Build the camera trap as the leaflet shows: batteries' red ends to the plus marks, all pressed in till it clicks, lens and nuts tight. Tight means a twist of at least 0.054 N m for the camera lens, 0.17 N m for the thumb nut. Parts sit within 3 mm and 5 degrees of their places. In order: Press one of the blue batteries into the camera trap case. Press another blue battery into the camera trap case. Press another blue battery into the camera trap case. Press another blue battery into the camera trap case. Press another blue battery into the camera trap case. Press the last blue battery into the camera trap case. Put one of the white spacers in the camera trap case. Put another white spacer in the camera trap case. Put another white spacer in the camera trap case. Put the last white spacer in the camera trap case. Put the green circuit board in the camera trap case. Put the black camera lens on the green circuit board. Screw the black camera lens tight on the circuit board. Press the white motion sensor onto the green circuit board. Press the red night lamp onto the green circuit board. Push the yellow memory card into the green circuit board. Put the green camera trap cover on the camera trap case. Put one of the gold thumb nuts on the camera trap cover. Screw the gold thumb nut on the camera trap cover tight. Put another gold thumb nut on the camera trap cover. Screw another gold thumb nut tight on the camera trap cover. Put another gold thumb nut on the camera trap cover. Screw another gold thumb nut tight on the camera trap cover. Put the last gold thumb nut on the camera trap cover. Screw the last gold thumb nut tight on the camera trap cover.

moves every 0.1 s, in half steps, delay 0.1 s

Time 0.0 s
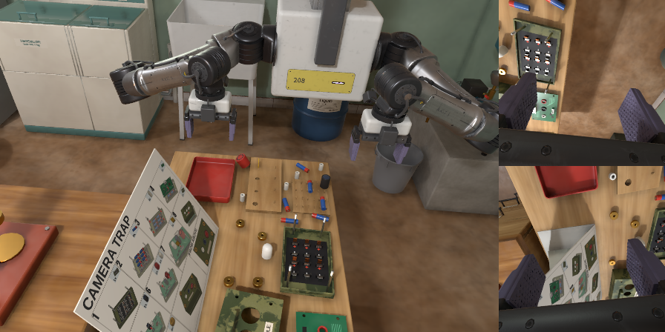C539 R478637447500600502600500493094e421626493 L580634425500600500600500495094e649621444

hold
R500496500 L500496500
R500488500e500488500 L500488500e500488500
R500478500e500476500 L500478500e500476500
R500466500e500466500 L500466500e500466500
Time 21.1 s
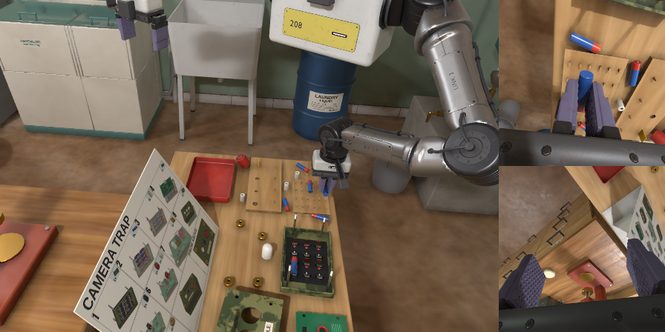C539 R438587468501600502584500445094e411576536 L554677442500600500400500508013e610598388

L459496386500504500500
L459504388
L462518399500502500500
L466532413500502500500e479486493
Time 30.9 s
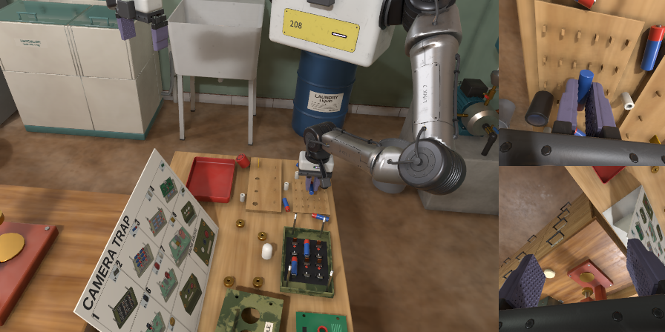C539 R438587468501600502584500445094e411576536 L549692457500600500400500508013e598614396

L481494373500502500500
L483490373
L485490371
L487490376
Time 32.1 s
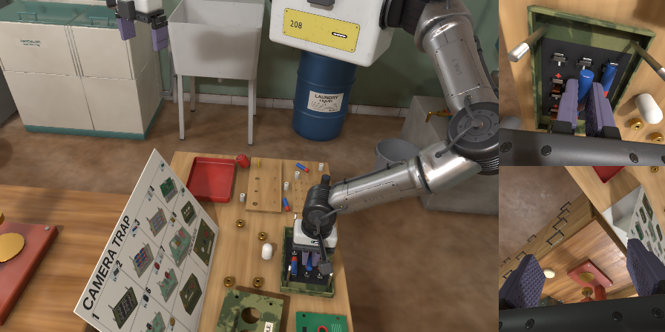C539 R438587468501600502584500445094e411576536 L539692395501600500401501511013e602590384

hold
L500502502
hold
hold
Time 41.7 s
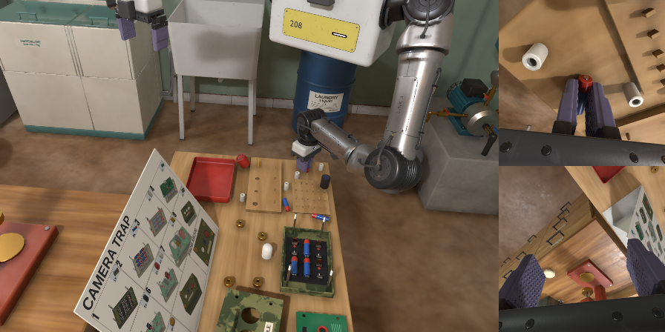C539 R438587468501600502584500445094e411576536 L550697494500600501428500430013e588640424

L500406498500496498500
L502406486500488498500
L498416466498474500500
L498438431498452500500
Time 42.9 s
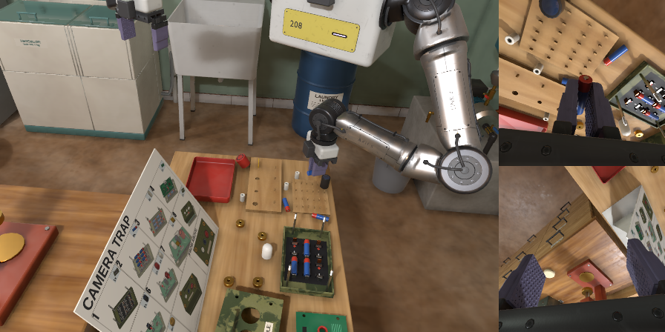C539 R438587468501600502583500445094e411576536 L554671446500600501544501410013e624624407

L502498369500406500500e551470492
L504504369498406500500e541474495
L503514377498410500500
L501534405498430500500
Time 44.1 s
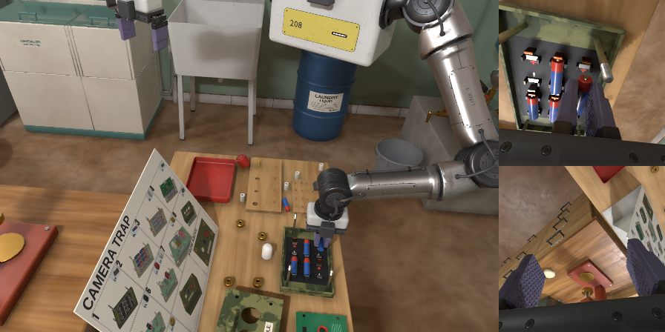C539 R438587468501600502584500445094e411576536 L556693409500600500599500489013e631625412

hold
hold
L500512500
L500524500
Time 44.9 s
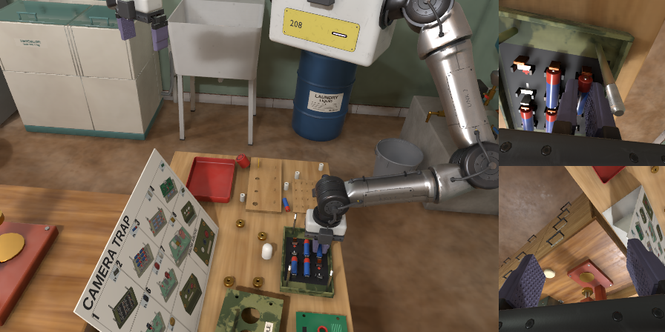C539 R438587468501600502584500445094e411576537 L556698409499600500599501489013e631627413

L500512500
hold
hold
L502508500500500500515
L502504500500500500506e499496494
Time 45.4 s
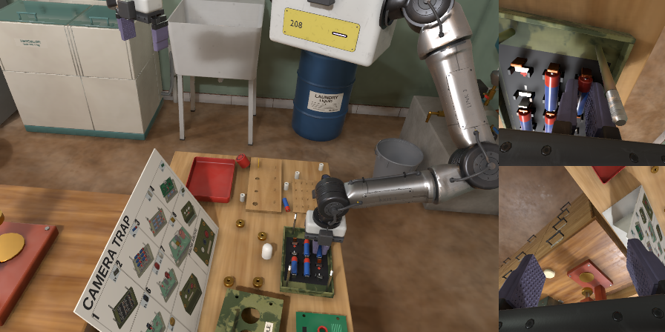C539 R438588468501600502584500445094e411576537 L556698409500600500599500489013e630627413

hold
hold
hold
hold
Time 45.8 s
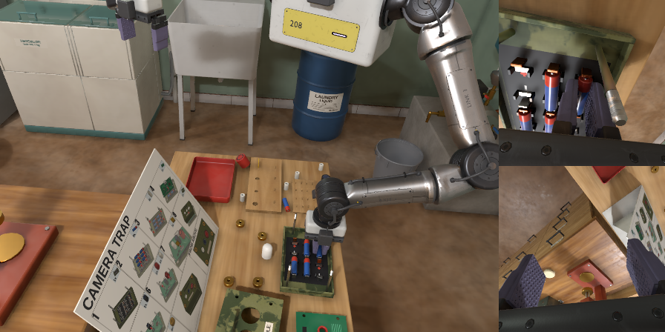C539 R438587468501600502584500445094e411576536 L556698409499600500599501489014e630627412

hold
hold
hold
L504490498
L504478497500500500481
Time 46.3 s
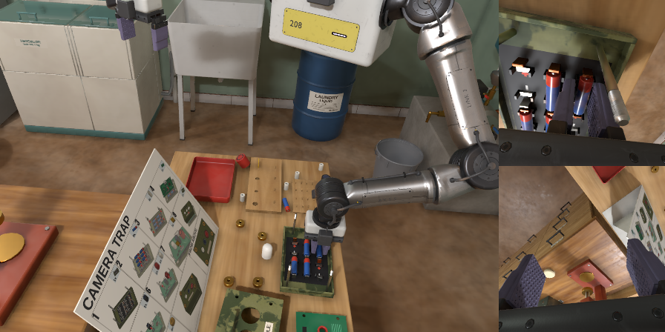C539 R438587468501600502584500445094e411576536 L556698409500600500599500489019e631626412

L500478496
hold
hold
hold
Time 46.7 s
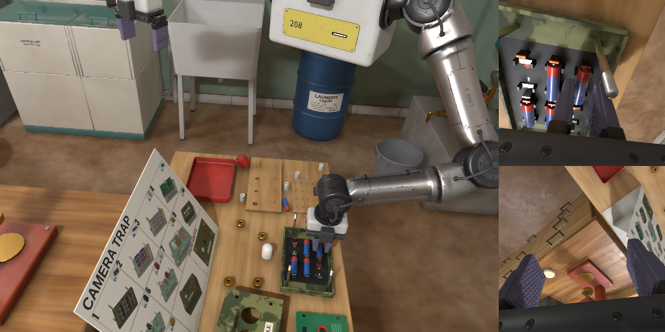C539 R438587468501600502584500445094e411576536 L556695409499600500599501489010e631625411

hold
hold
hold
L500502500
L502508500
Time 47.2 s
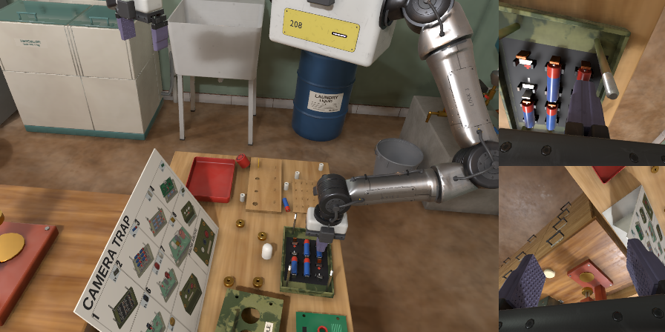C539 R438587468501600502584500445094e411576536 L556695409499600500599501489000e631625411

L502514500
L500516500
L498514500
L498514500
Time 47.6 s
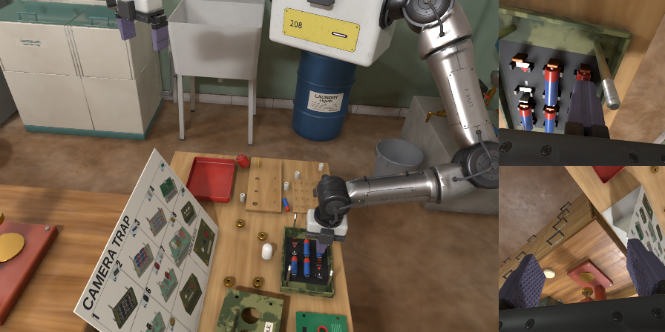C539 R438587468501600502584500445094e411576536 L556697409499600500599501489000e631626412

hold
L500506500
L500498500
L500496500
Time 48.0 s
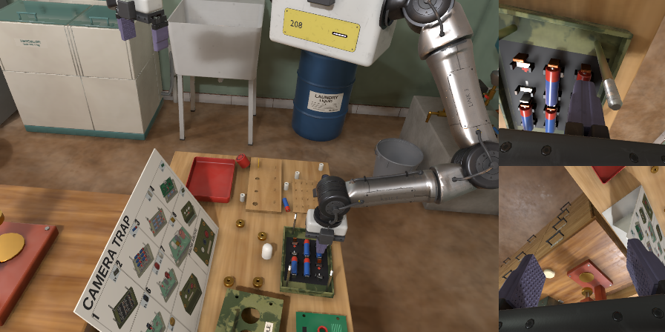C539 R438588468501600502584500445094e411576537 L556697409499600500599501489000e631626412

hold
hold
hold
L502468500
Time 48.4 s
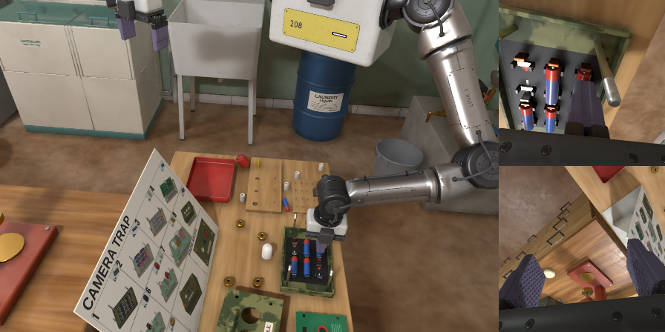C539 R438587468501600502584500445094e411576536 L556696409499600500599501489000e631626412

L504438500500498500500
L503418506500488500500
L502422520500476498526
L501436540500454498500
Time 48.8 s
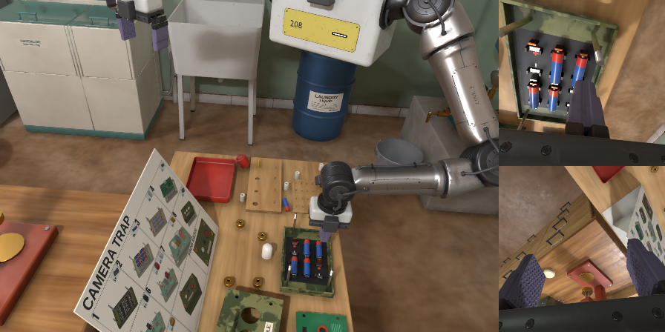C539 R438587468501600502584500445094e411576536 L557682411500600500600500497000e634622410

L505454557500434500500e510514519
L509476574500414500500e512530538
L512490582500400500500e511544556
L512502586502394500500e512552572
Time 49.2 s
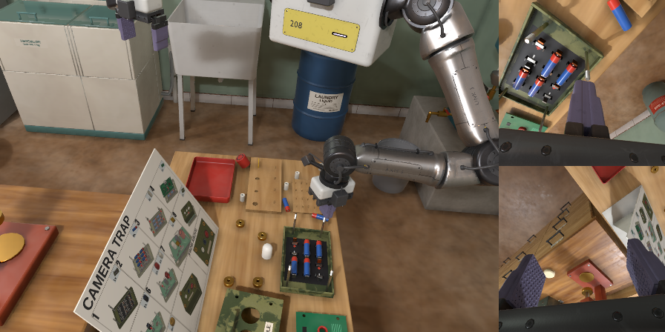C539 R438587468501600502584500445094e411576536 L558675426500600499586501551000e637628417

L515510580500396500500e515550578
L514524566500414500500e513542574
L510536552500436500500e511540578
L506542531500462500500e509536574
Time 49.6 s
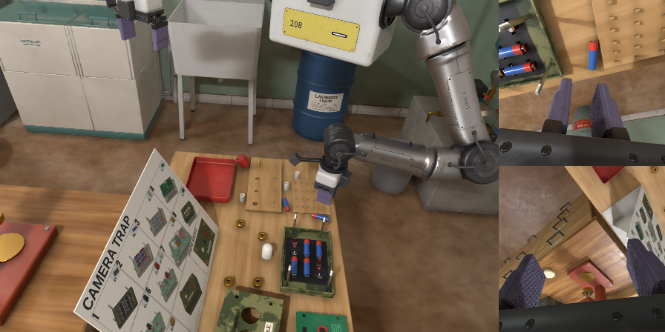C539 R438587468501600502584500445094e411576536 L559680441500600500541500591026e639637433

L504540517500482500500e507526561
L503526504e504514533
L502510500
hold
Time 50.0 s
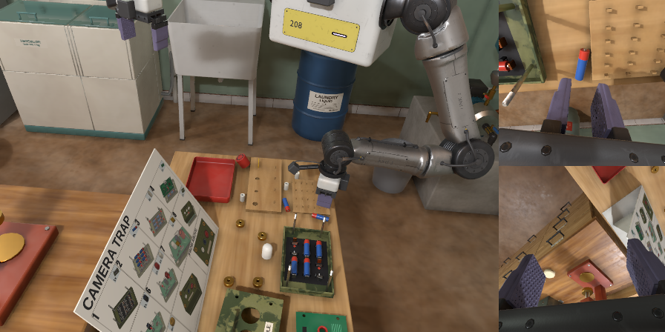C539 R438587468501600502584500445094e411576536 L560685443500600500533500594026e640641441

hold
L498520500e498508518
L498542498e496514536
L498554502e494514536
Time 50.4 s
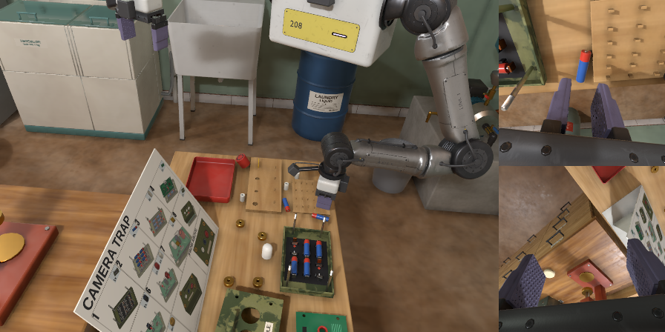C539 R438587468501600502584500445094e411576536 L559689443500600500534500594026e640642444

L498550502e494514534
L498540500e494512532
L500532500e495510528
L502526502e496506518
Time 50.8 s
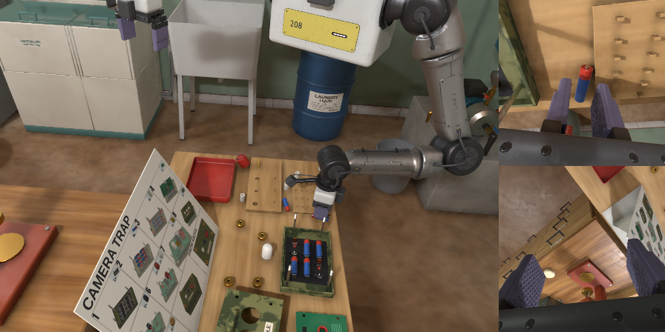C539 R438587468501600502584500445094e411576536 L559698444500600500534500594026e639645450

L502522502
L500512502
hold
hold
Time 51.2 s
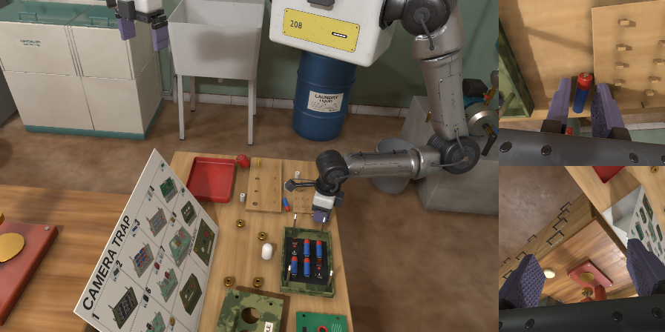C539 R438587468501600502584500445094e411576536 L559701444500600500534500594026e639645452

L500500500500500500483
hold
hold
L498500502
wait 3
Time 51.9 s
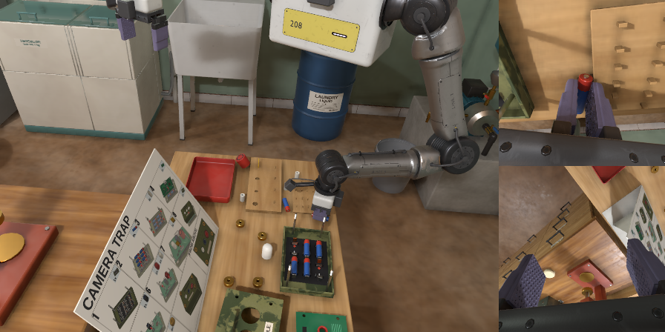C539 R438587468501600502584500445094e411576536 L559701444500600500534500594013e638645452

hold
L500470500500500500496
L498440502500502500504
L496414498500504500500
L493408491500510498500e492494467
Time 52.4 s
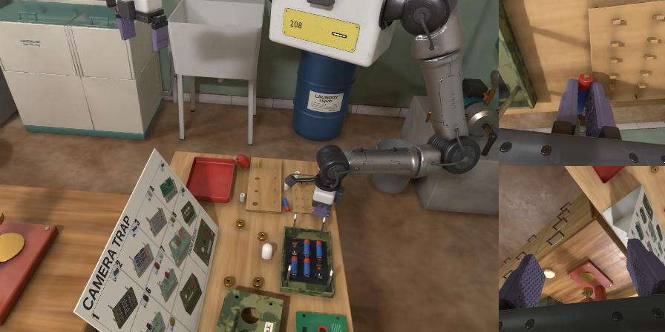C539 R438587468501600502584500445094e411576536 L559693444500600500534501594013e639645451

L485418478500526498500
L475438461500544500500
L459458441500570500500
L447474425500590500500
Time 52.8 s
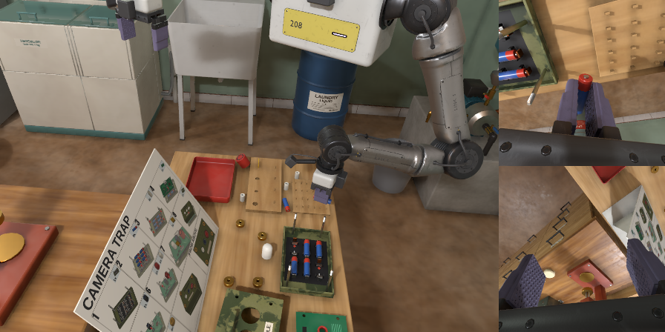C539 R438587468501600502584500445094e411576536 L556678439500600500555501584013e633642438

L443488419500602500500
L445500421502602500500e453458404
L454516428502594500500
L459530435500582500500
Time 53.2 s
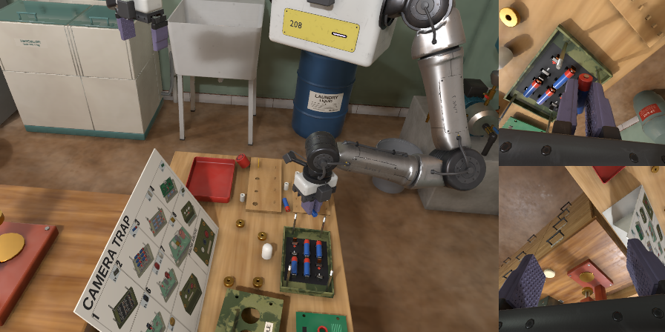C539 R438587468501600502584500445094e411576536 L546676421500600500596500528013e623635419

L468546452500560502500
L473558471500540502500
L485558488500520500500
L494552497
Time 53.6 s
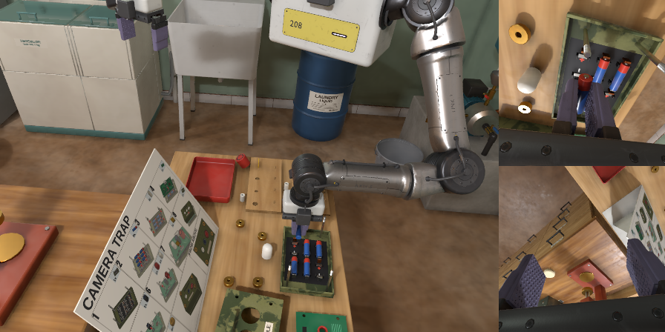C539 R438587468501600502584500445094e411576536 L540686411500600501599500490013e617634416

L502536500
L504522500
L504510500
hold
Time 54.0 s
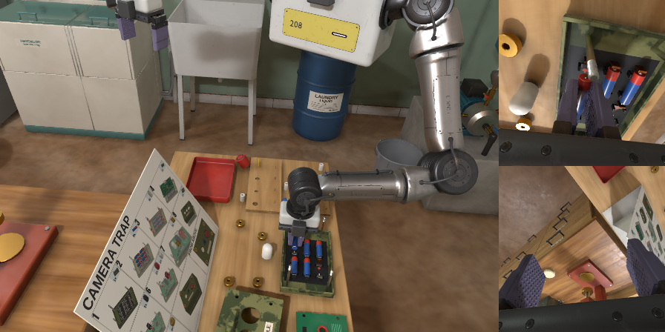C539 R438587468501600502584500445094e411576536 L540693411500600500599500489013e617635417

L500500500
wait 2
L500512500
L500522500
L502526500
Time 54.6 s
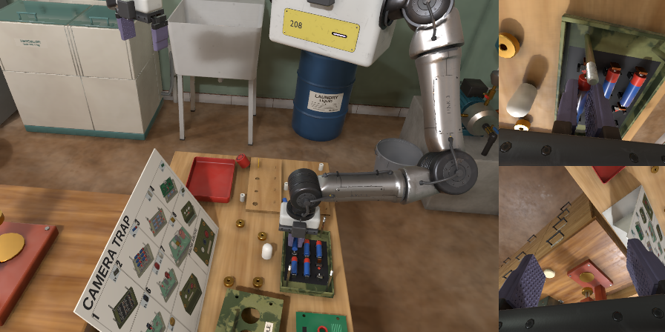C539 R438587468501600502584500445094e411576536 L540695410500600500599500489013e616636418

L502518498
L502516498
L500516498
hold
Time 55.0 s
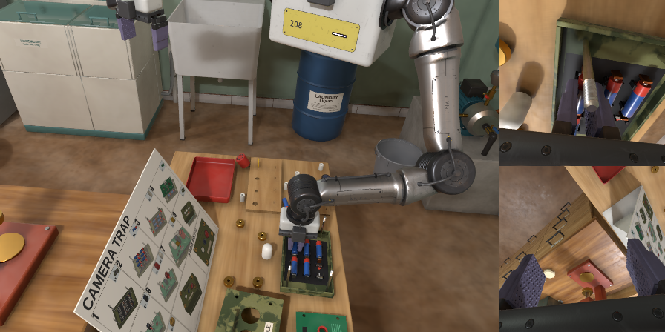C539 R438587468501600502584500445094e411576536 L540698411500600501599500489013e616636419

hold
hold
L500506498500500500515
L500502498500500500506
hold
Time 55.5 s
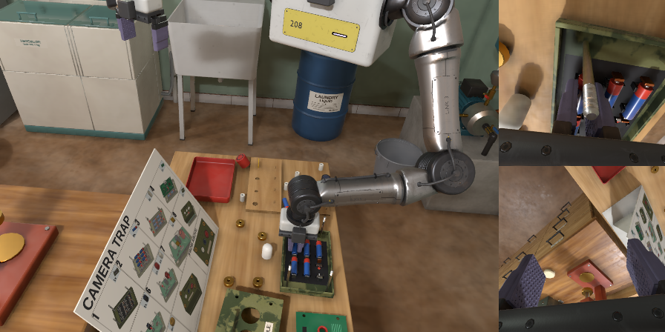C539 R438588468501600502584500445094e411576536 L540698411500600500599500489013e616636419

hold
hold
hold
L500502500
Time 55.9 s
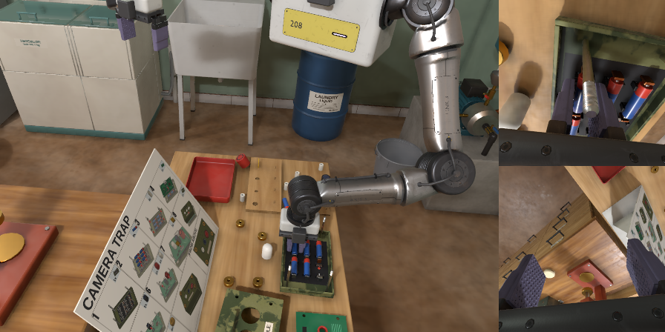C539 R438587468501600502584500445094e411576536 L540698410500600500599500489019e616636419

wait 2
L500488500
L498476500500500500481
L498478500
L498490500
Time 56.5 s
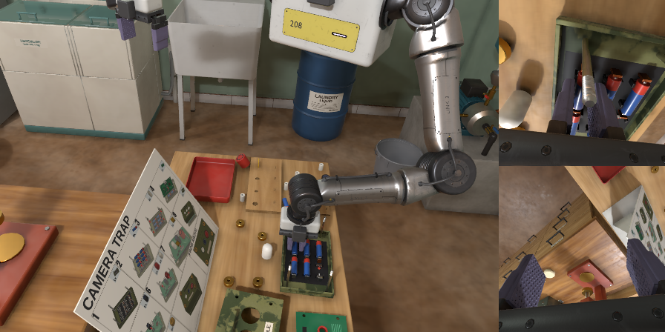C539 R438587468501600502584500445094e411576536 L540695410500600500599500489019e617636418

hold
hold
hold
hold
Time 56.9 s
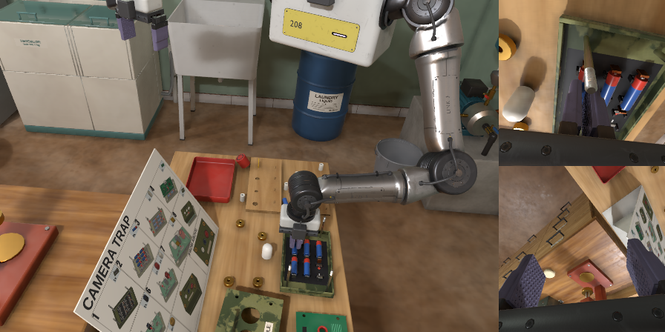C539 R438587468501600502584500445094e411576536 L540695410500600500599500489000e617636418

hold
hold
L502506500
L502514500
L502518500e498500498
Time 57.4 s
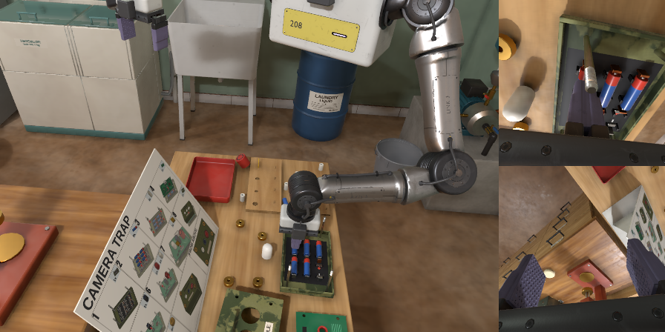C539 R438587468501600502584500445094e411576536 L540696410500600500599500489000e617636418

L500516500
hold
L502510500
L502502500
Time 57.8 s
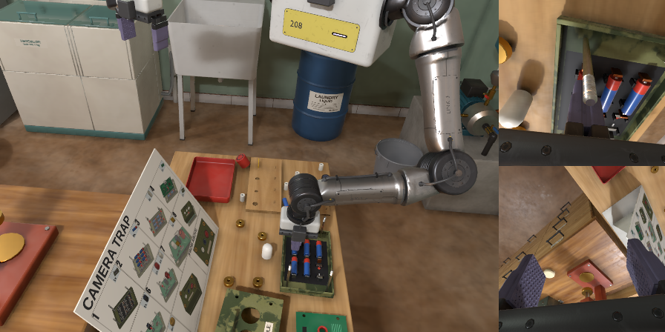C539 R438587468501600502584500445094e411576536 L540697410500600500599500489000e617636418

L500496500
L500494500
L500494500
hold
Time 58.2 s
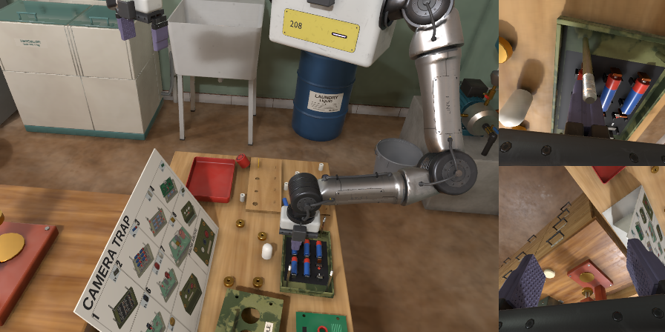C539 R438587468501600502584500445094e411576536 L540696411500600500599500489000e617636418

hold
L500474500
L500444500
L502420504
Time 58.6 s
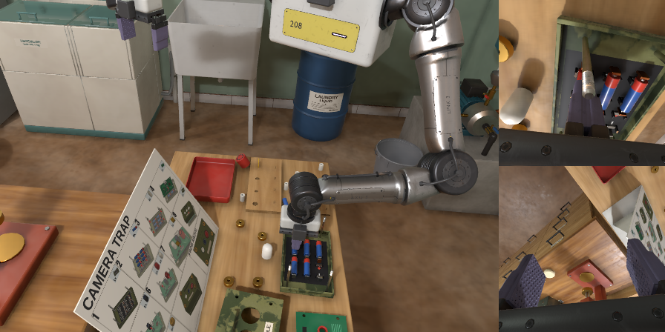C539 R438587468501600502584500445094e411576536 L540693411500600500599500489000e618634416

L504416515502498502519
L503422541501492510500
L502434567502488516500
L505460595501484522500e534514532
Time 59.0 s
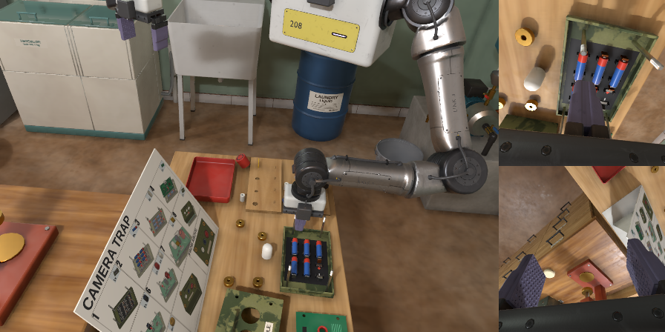C539 R438587468501600502584500445094e411576536 L541676416495600500600505492001e622633416

L507482612501482524500
L508500618501480526500
L506506616499480528500
L503516609499480528500
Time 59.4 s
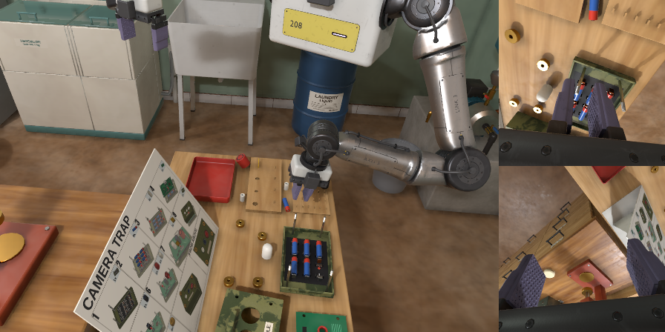C539 R438587468501600502584500445094e411576536 L542673435480598499598520503019e628637424

L501526595497484524500
L500544566498488516500
L497556538499494510500e518508538
L498554516e510502517
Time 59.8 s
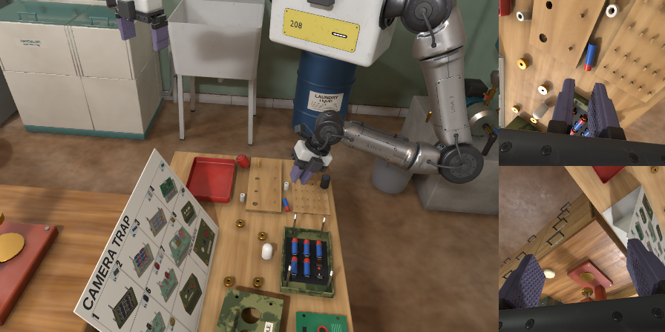C539 R438587468501600502584500445094e411576536 L542681456464593494592536515019e636643442

L502542504500498502500e505500509
L502522500
L502508500500500500500
hold
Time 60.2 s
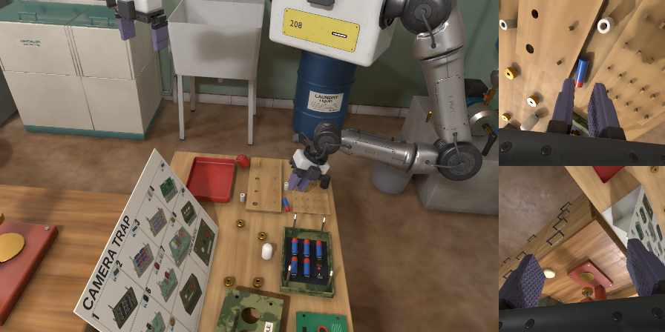C539 R438587468501600502584500445094e411576536 L542688457463593494591538516019e636643443

hold
L489518493504500480481
L480534483507500461500
L472540479508500453500
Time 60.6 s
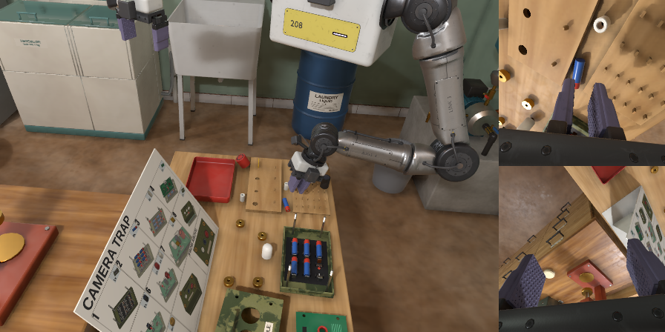C539 R438588468501600502584500445094e411576536 L541691455475597496595525516019e629646442

L480538481507500455500
L491532489506500466500
L495526493504500482500
L497522496501500492500
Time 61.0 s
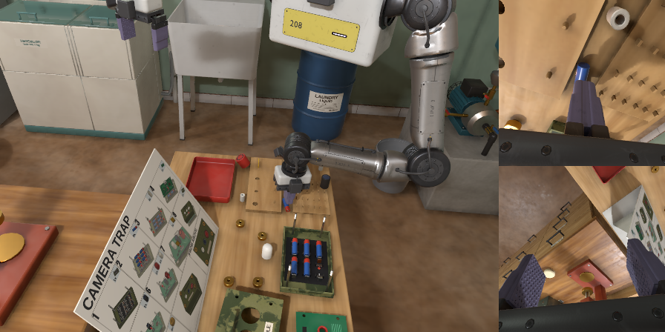C539 R438587468501600502584500445094e411576536 L538697453499600500599501517000e616648441

L500520496
L500512498
hold
L503504490
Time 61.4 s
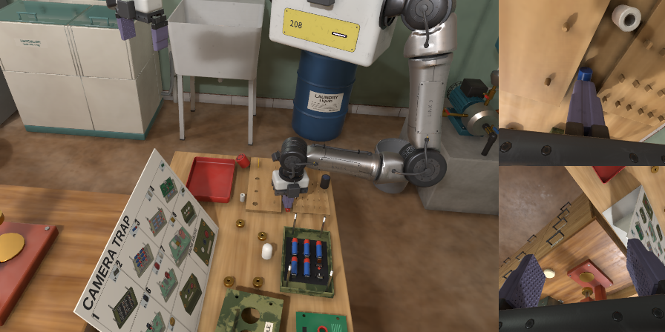C539 R438587468501600502584500445094e411576536 L538699452500600500599500517000e615649441

L507504479
L508504469500500500500
L508504467
L508504467
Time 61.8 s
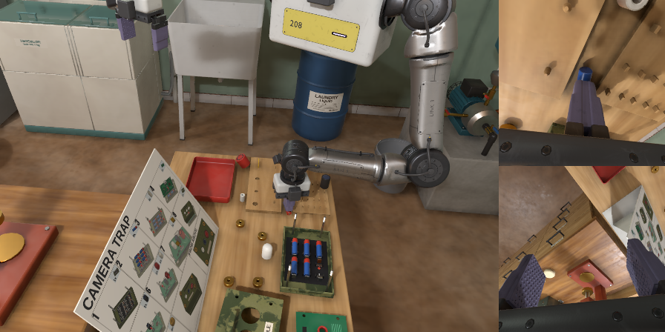C539 R438587468501600502584500445094e411576537 L539699447500600500599500517000e616648439

L508506467e507490477
L506504464
L506504466
L505504476
